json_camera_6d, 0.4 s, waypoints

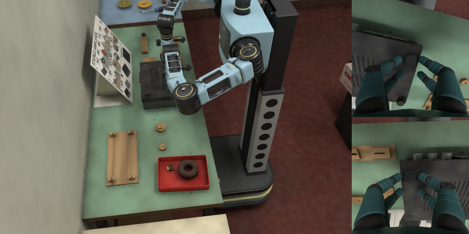R -38 -296 1807, 4 68 73, 9 72 -68, 31, tips 18 -23 132, 19 24 131, -19 23 131, -19 -23 131. L -13 -123 1642, 4 68 73, 31 69 -66, 31, tips 18 23 131, 19 -24 131, -19 -23 131, -19 23 131. Base. Camera 2030, -4 -68 -73
{"right": {"position": [-0.038, -0.296, 1.807], "rotation": [0.995, -0.091, 0.030, 0.087, 0.723, -0.685], "gripper": 0.031, "thumb": [0.018, -0.023, 0.132], "index": [0.019, 0.024, 0.131], "middle": [-0.019, 0.023, 0.131], "ring": [-0.019, -0.023, 0.131]}, "left": {"position": [-0.013, -0.123, 1.642], "rotation": [0.951, -0.249, 0.181, 0.305, 0.686, -0.661], "gripper": 0.031, "thumb": [0.018, 0.023, 0.131], "index": [0.019, -0.024, 0.131], "middle": [-0.019, -0.023, 0.131], "ring": [-0.019, 0.023, 0.131]}, "base": [0.000, 0.000, 0.000]}

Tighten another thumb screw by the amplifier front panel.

{"right": {"position": [-0.026, -0.284, 1.795], "rotation": [0.335, -0.697, 0.634, 0.941, 0.217, -0.259], "gripper": 0.031, "thumb": [0.018, -0.023, 0.132], "index": [0.019, 0.024, 0.131], "middle": [-0.019, 0.023, 0.131], "ring": [-0.019, -0.024, 0.131]}, "left": {"position": [0.003, -0.114, 1.633], "rotation": [0.123, -0.726, 0.676, 0.992, 0.062, -0.114], "gripper": 0.031, "thumb": [0.019, 0.023, 0.131], "index": [0.019, -0.024, 0.131], "middle": [-0.019, -0.023, 0.131], "ring": [-0.019, 0.023, 0.131]}, "base": [0.000, 0.000, 0.000]}
